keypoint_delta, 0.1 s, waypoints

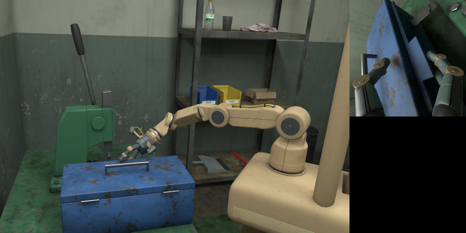R -156 499 1008, -70 53 -48, 7 71 70, 59, tips 0 -37 122, 10 36 123, -10 37 123. Camera 645, 1 30 95, 100 -5 0

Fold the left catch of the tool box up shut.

R510500523501504502500498495t500500500i500500500m500499499
